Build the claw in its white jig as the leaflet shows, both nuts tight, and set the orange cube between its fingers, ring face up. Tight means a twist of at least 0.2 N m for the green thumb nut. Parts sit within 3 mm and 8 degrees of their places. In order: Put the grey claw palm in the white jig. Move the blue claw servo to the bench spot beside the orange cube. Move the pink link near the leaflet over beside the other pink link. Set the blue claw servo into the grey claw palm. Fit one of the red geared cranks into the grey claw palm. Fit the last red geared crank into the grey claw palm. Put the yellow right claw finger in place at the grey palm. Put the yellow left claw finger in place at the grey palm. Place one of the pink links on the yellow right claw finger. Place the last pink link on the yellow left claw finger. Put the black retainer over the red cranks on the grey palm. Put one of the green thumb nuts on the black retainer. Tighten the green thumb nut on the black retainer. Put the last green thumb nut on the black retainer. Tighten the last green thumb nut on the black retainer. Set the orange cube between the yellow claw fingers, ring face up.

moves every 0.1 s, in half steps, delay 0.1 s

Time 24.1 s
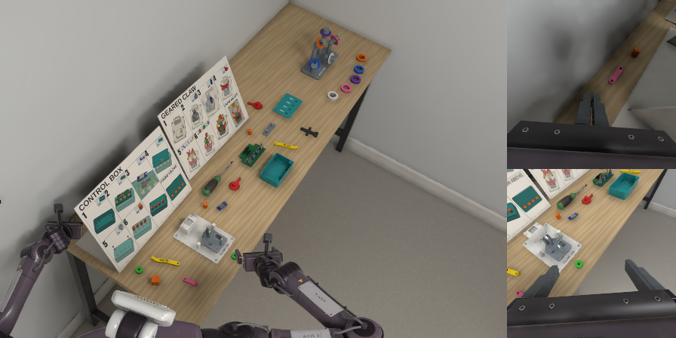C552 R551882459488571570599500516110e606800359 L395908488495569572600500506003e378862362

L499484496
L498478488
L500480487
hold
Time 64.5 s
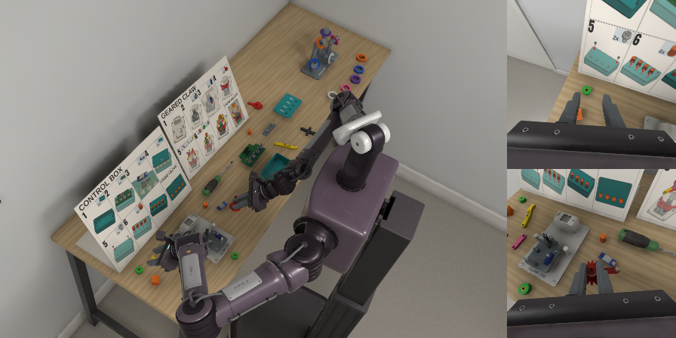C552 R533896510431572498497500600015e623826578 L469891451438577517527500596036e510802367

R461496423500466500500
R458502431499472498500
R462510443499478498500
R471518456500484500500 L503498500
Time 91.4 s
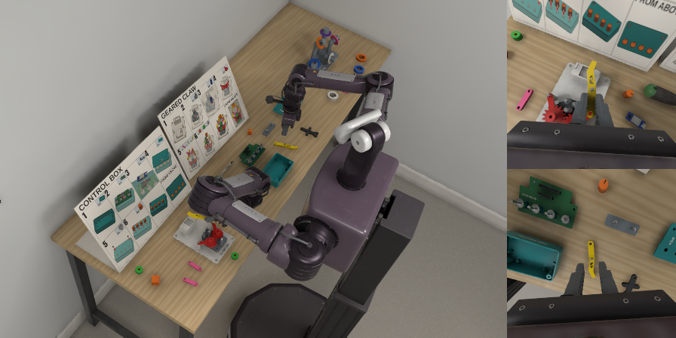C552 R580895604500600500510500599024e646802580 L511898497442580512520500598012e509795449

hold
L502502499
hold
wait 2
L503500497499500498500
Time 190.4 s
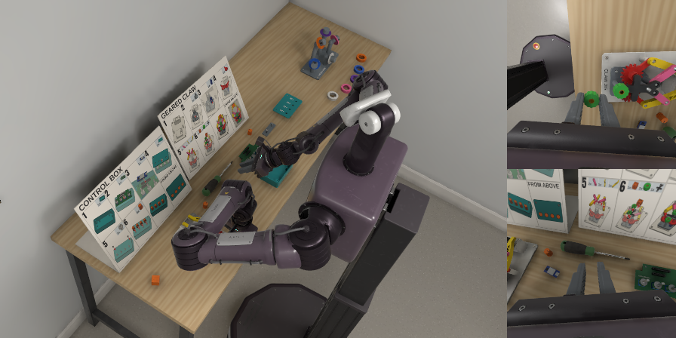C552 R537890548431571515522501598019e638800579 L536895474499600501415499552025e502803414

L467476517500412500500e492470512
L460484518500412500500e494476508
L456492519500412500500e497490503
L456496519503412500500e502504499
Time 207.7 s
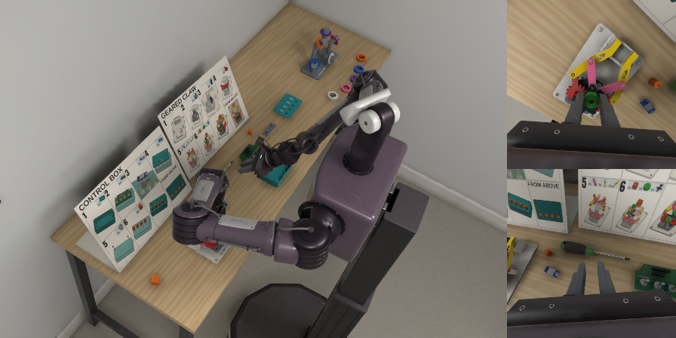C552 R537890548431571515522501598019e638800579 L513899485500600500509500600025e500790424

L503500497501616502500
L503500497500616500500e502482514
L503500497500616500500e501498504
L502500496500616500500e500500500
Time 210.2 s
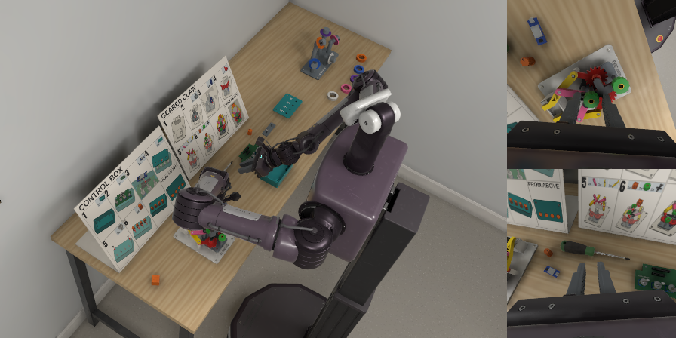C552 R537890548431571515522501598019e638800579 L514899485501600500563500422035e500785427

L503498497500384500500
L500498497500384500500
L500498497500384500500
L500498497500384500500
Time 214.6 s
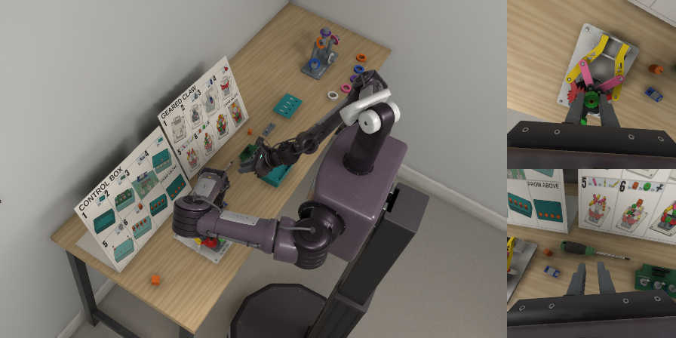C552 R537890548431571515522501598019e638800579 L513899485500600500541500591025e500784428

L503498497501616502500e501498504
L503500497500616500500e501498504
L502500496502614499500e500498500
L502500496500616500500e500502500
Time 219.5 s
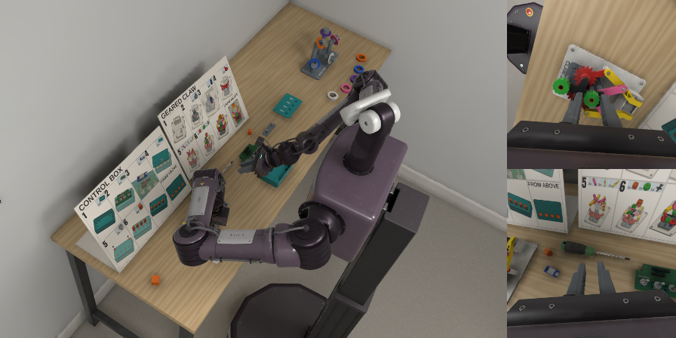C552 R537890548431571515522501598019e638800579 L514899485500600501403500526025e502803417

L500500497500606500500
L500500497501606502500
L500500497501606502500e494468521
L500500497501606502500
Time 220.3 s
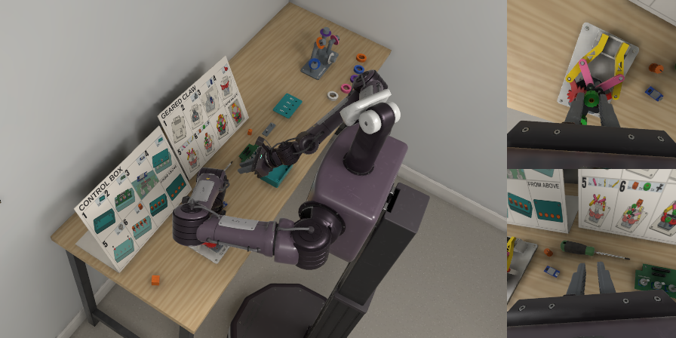C552 R537890548431571515522501598019e638800579 L514899485500600500530500595024e500790424

L502500499501570502500e500474516
L502500499500568500500
L502500499500568500500
L502500499502568499500e501492507
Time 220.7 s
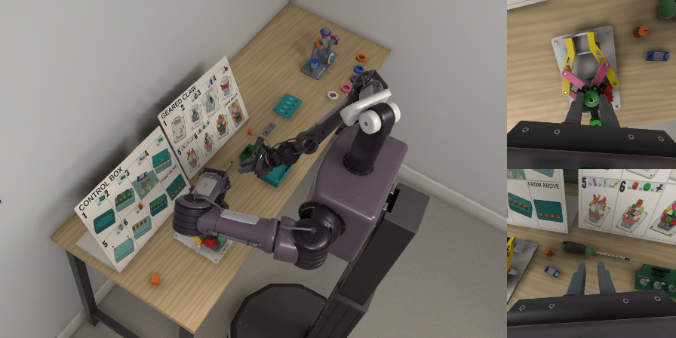C552 R537890548431571515522501598019e638800579 L514899485500600500576500565024e500784428

L502500499502568499500e500500500
L502500499500568500500
L502500499500568500500e500502497
L502500499502568499500
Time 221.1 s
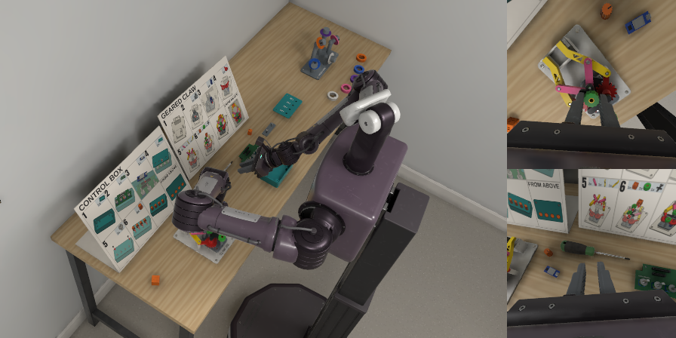C552 R537890548431571515522501598019e638800579 L514899485500600500598500518024e500782429

L502500499502568499500e499504496
L502500499500568500500
L503500497500570500500e500500500
L502500496500570500500e500506497
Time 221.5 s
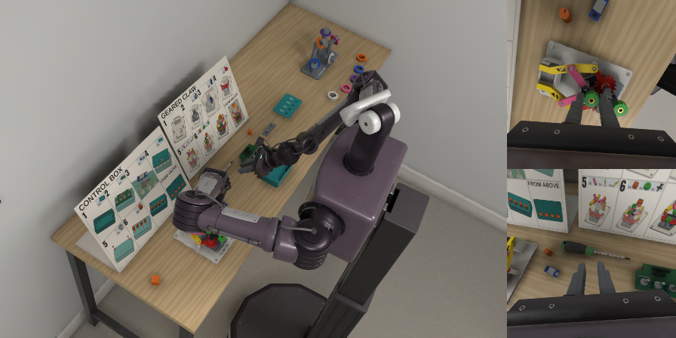C552 R537890548431571515522501598019e638800579 L514899485500600500595500468024e500782429

L502500496500570500500e500508497
L500500497500570500500e501504502
L500500497500572500500
L500500497500568500500
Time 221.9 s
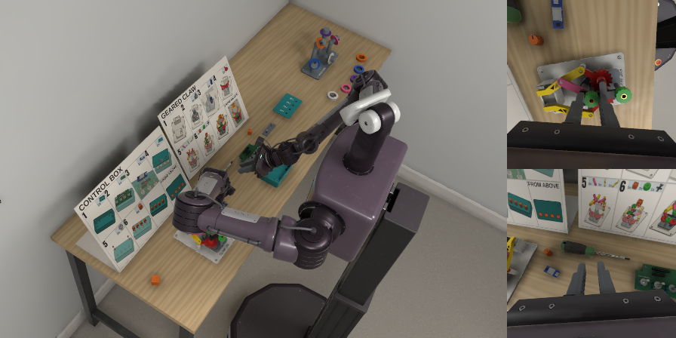C552 R537890548431571515522501598019e638800579 L514899485500600500567500425024e500783428

L500500497500544500500
hold
hold
L502500499501504502522
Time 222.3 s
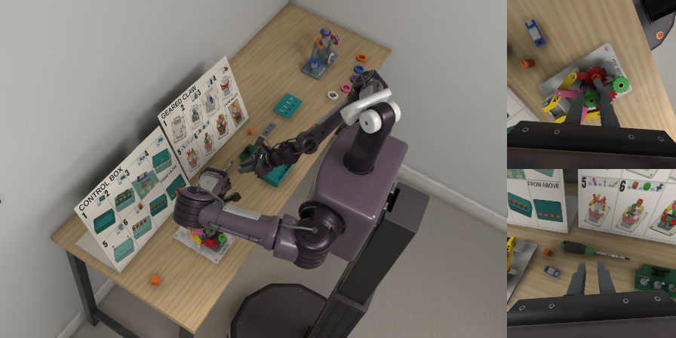C552 R537890548431571515522501598019e638800579 L514899485500600500541500409025e500781430

hold
hold
L502500499502502499500
hold
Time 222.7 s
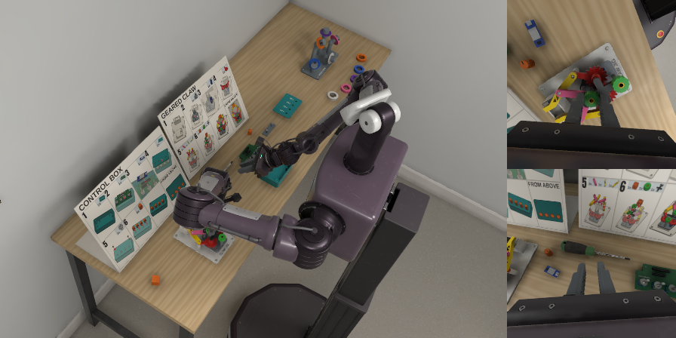C552 R537890548431571515522501598019e638800579 L514899485500600500540500408025e500781430

hold
hold
hold
hold
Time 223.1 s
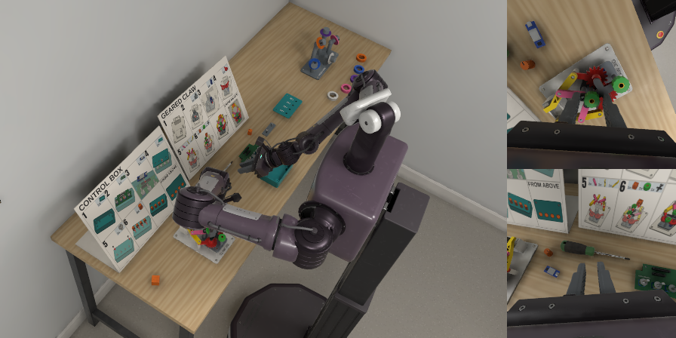C552 R537890548431571515522501598019e638800579 L514899486500600500539500408044e500781430

hold
L500496494
L499482493500502503500
L494470490500502506500
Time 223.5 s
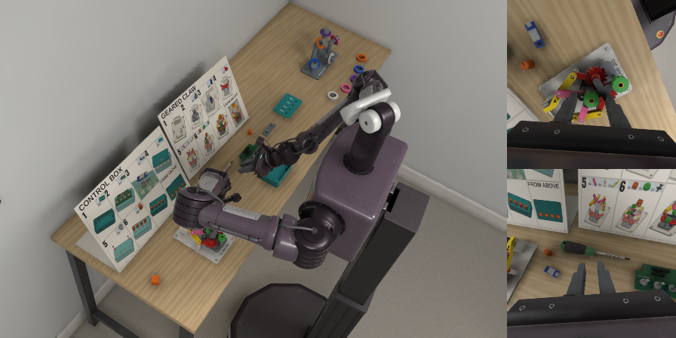C552 R537890548431571515522501598019e638800579 L513898485499600500539500408047e500780430

L480472473497504513500
L464484454495508519500
L456496441494512524500e492496472
L453506438492514528500e494510474
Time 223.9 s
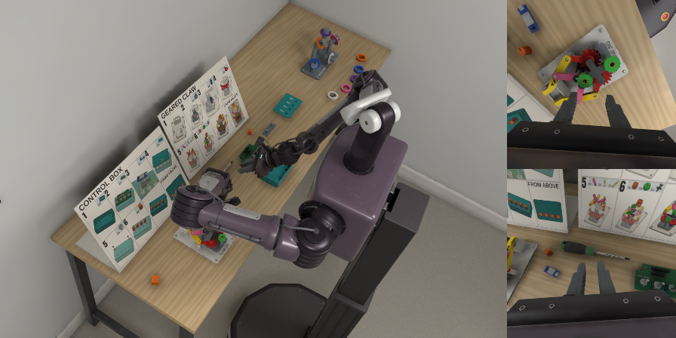C552 R537890548431571515522501598019e638800579 L508894479488599498534502406047e499776427

L454510439492514530500e497510484
L455512444493512532500e496514485
L457512445493512532500e499522483
L459512445492514530500e495526475
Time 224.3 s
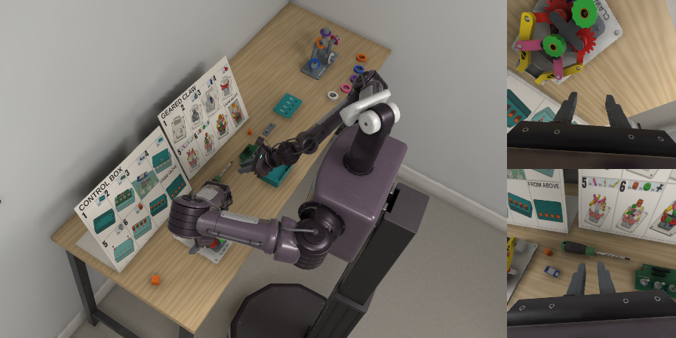C552 R537890548431571515522501598019e638800579 L497897466466594495524504403047e498778422

L458512444494514531500e499530467
L457516442494514531500
L454518442492514530500
L452518443492512530500
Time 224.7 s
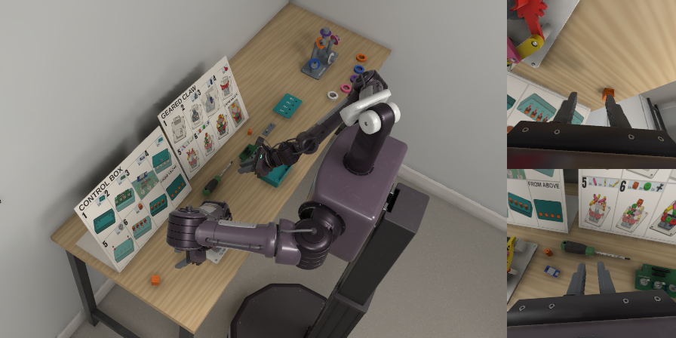C552 R537890548431571515522501598019e638800579 L487900454445583496512503401047e498783416

L459522448495510525500
L467526455497508521500e500524482
L477526467497506513500e504530471
L488526476500502506500e502524475
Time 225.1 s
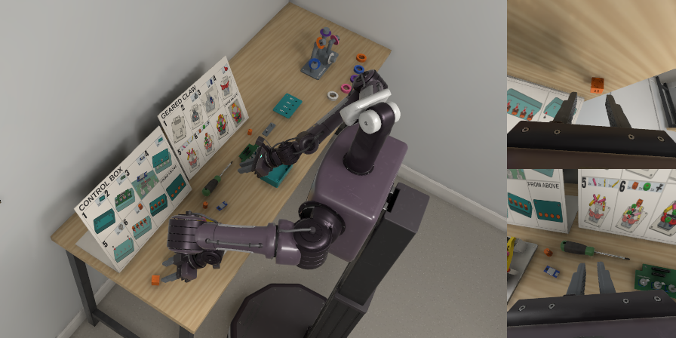C552 R537890548431571515522501598019e638800579 L478905444430572497505500400047e498787415

L494514490e503514487
L500504497e500504494
hold
L502500499500500500500
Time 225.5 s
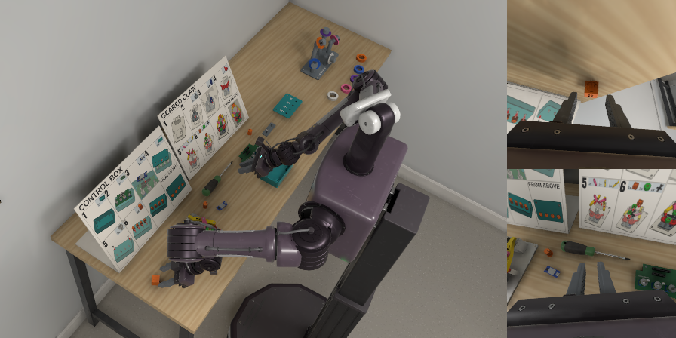C552 R537890548431571515522501598019e638800579 L477908442429571497504500400047e498790411

hold
L496508498500502500500e501504502
L490514501e502508499
L493512501499502498500e502508499
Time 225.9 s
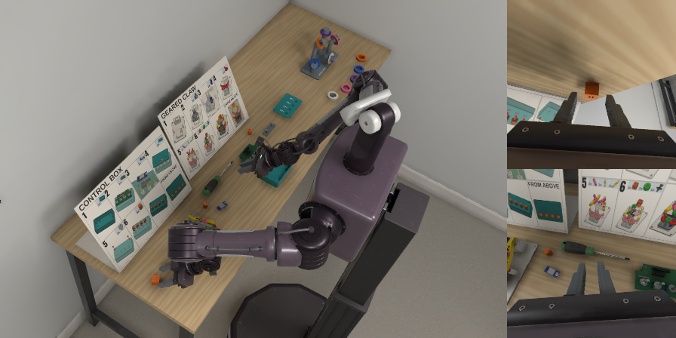C552 R537890548431571515522501598019e638800579 L476909442429571498503500400047e498791411

hold
L502498499
hold
hold
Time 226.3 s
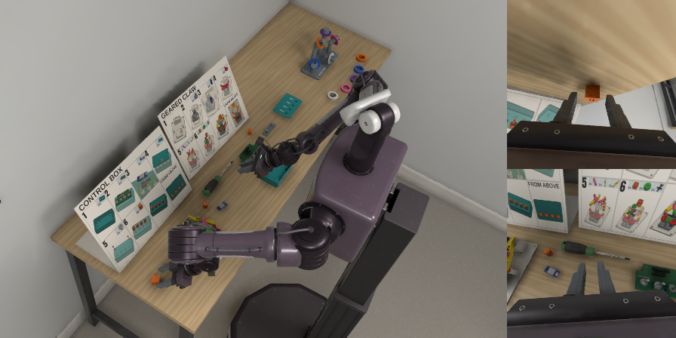C552 R537890548431571515522501598019e638800579 L475910442430571498503500400047e499792410

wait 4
R502500499 L500498497
R502506499e497510500 Le499500498
R500514497e497518500 L500498497e498504494
R500522497e497526500 Le497506490
R502526499e498532501 L500498497501502502500e497506487
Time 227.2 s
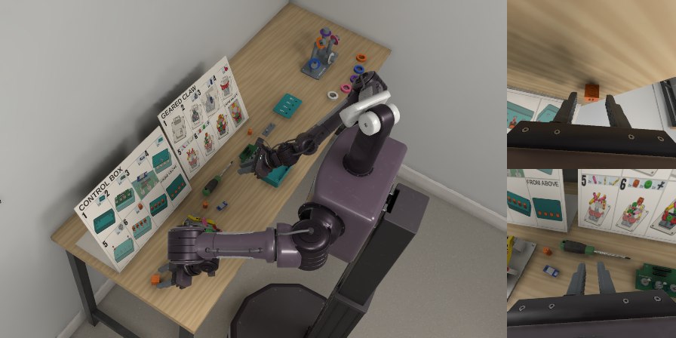C552 R537892548431571515522501598019e638803579 L475910442430571498503500400047e498792409

R503532497e498536501 Le496508483
R503534497e497538500 L502498499500500500500e497512481
R502536499e497540500 Le499514483
R502536499e497540500 Le500516482
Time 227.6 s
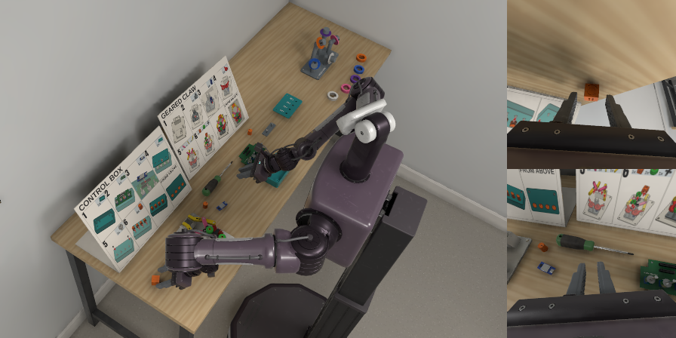C552 R537899548431571515522501598019e638809579 L475910442430571499502500400047e497794406

R502534499e497538500 Le500516482
R502530499e497534500 L500500497e500514484
R502526499e497530500 Le501514489
R502518499e497522500 Le501510492
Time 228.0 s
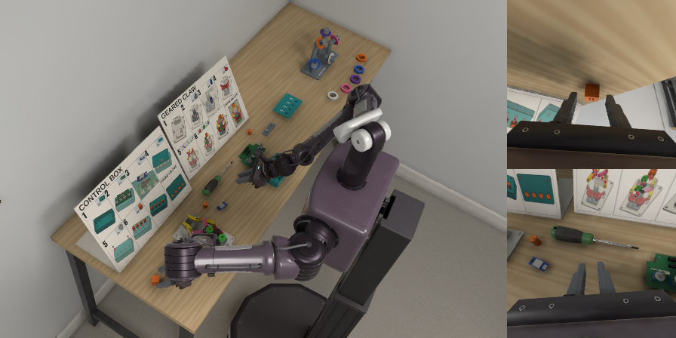C552 R537908548431571515522501598019e638819579 L475911442430571499502500400047e497798401

R502510499e497514500
hold
hold
L502502499
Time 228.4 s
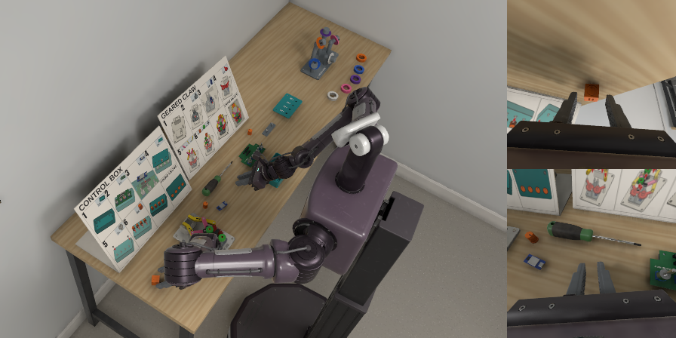C552 R537910548431571515522501598019e638820579 L475910442430571499502500400047e497799400

L499510498
L497516500
R500500497 L499518498
L502514499
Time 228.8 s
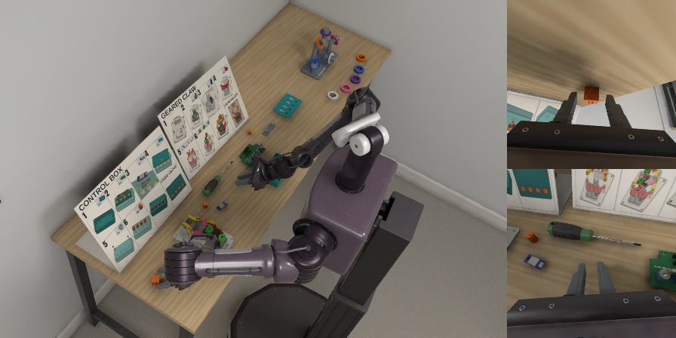C552 R537910548431571515522501598019e638820579 L474913442429571498502500400047e497800402

L502506499
hold
hold
hold
hold
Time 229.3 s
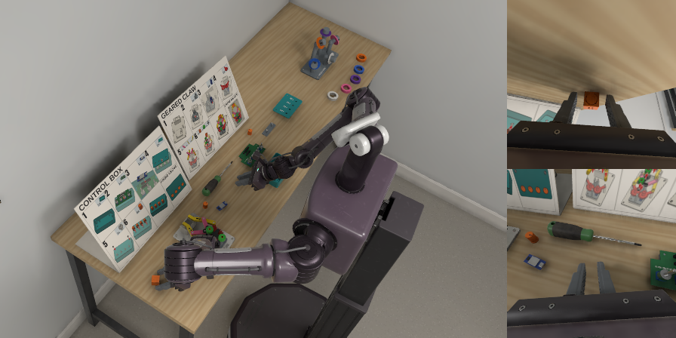C552 R537910548431571515522501598019e638820579 L475914442430571499502500400047e497801402

hold
L503498500
hold
L502500499
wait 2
L502498499500500500460
L502498499500500500460
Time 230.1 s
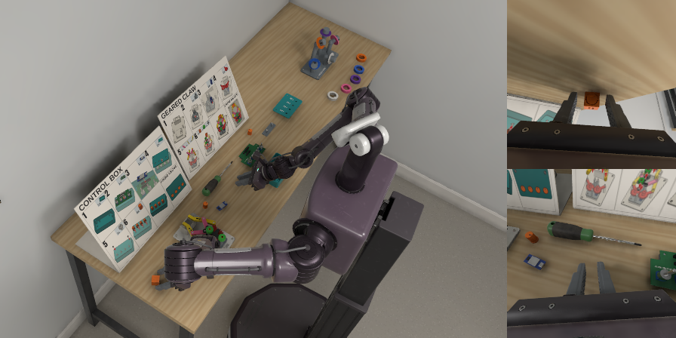C552 R537910548431571515522501598019e638820579 L475914442430571498502500400047e497801402

L502498499500500500460
L502500499500500500460
L502500499500500500470
hold
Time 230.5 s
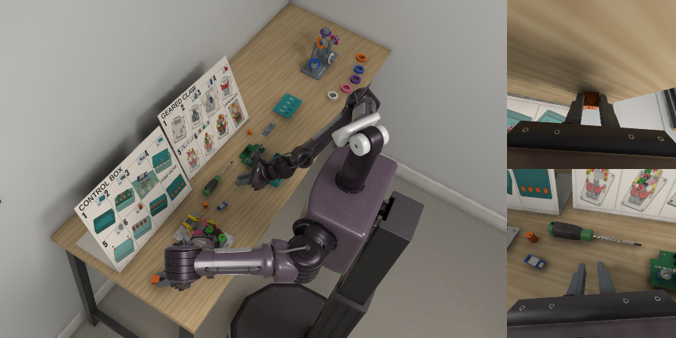C552 R537910548431571515522501598019e638820579 L475914442430571498502500400024e497801402

L502492499502500499500
L503478500503498497500
L505466512507494489500
L512460529512486480500
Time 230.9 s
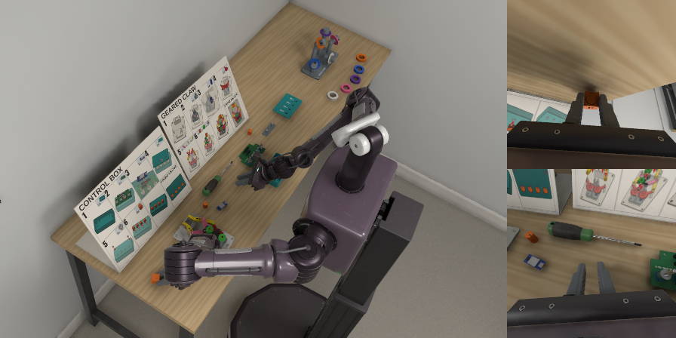C552 R537910548431571515522501598019e638820579 L475911443431573499503501400024e497799401

L516462541517480473500
L521468550520476468500
L521474556522474464500
L519478554523474462500
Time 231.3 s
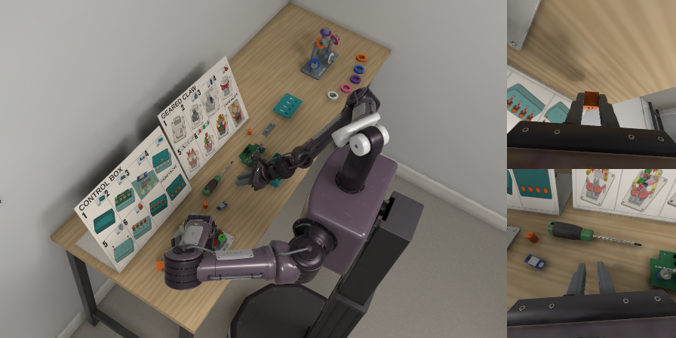C552 R537910548431571515522501598019e638820579 L479903454452588500523513404024e498795396

L520480551523474462500
L521482550522474464500
L523484549522474464500
L521486550523474462500
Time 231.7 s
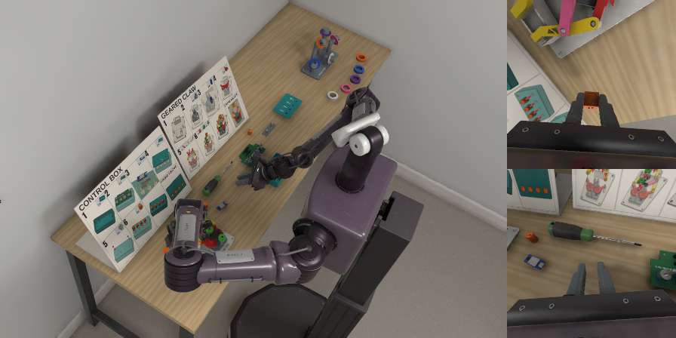C552 R537910548431571515522501598019e638820579 L483900464475597507544518412024e498795395

L518484550523474462500
L520484549522476464500
L521484550523476465500
L520484551524474464500
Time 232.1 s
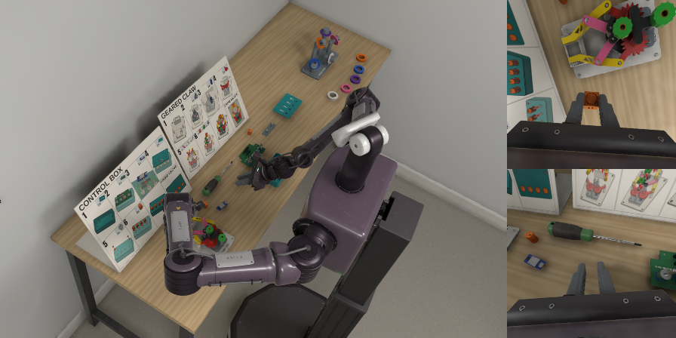C552 R537910548431571515522501598019e638820579 L488896477503597523567515428024e498798394

L522484554523474462500
L523486559522474464500
L523490562520476468500
L522498557518480472500
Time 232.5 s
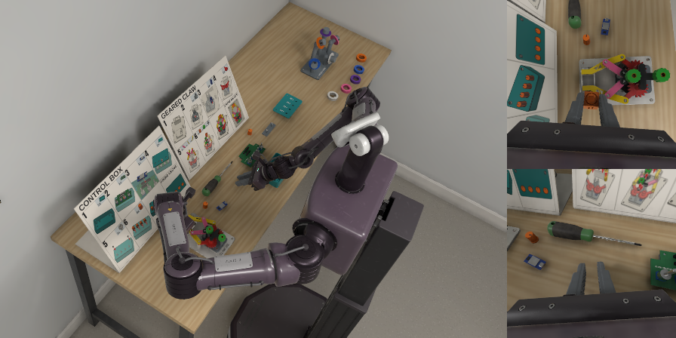C552 R537910548431571515522501598019e638820579 L493893490523589540583504444024e499804395

L518508543513486481500
L511518522
L506516508
L503508500
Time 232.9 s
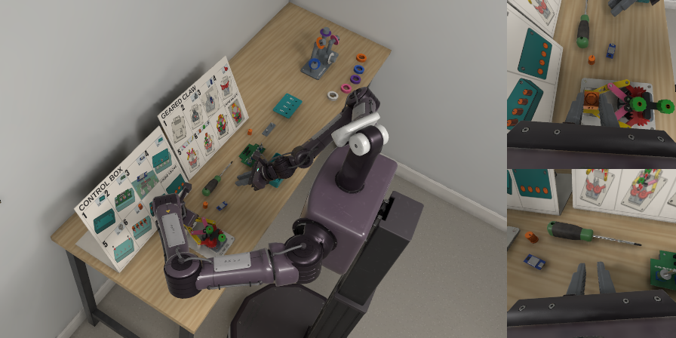C552 R537910548431571515522501598019e638820579 L495896497528584547586500450024e499808398

hold
hold
hold
L500500497502500499500
L500504497
